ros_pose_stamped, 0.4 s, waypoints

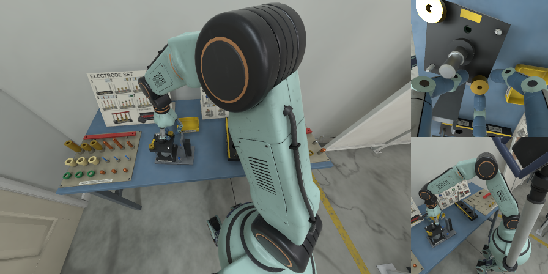R 460 171 1010, 0 0 -100, 78 -63 0, 36, tips 0 -26 146, 23 13 146, -22 13 147. Base. Head -24 54. Camera 39 180 1520, 53 -24 -81, -41 -91 0
pose: {position: {x: 0.4598, y: 0.1714, z: 1.0097}, orientation: {x: -0.903, y: -0.430, z: 0.000, w: 0.002}}
gripper: {position: 0.0357}
thumb: {thumb_x: 0.0000, thumb_y: -0.0256, thumb_z: 0.1464}
index: {index_x: 0.0226, index_y: 0.0127, index_z: 0.1463}
middle: {middle_x: -0.0224, middle_y: 0.0133, middle_z: 0.1467}
base: {forward: 0.0000, left: 0.0000, turn_left: 0.000}
head: {pan: -0.419, tilt: 0.948}

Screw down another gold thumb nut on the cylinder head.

pose: {position: {x: 0.4598, y: 0.1714, z: 1.0086}, orientation: {x: -0.634, y: -0.774, z: -0.003, w: 0.004}}
gripper: {position: 0.0351}
thumb: {thumb_x: 0.0000, thumb_y: -0.0263, thumb_z: 0.1458}
index: {index_x: 0.0224, index_y: 0.0126, index_z: 0.1463}
middle: {middle_x: -0.0221, middle_y: 0.0134, middle_z: 0.1463}
base: {forward: -0.0001, left: -0.0003, turn_left: 0.000}
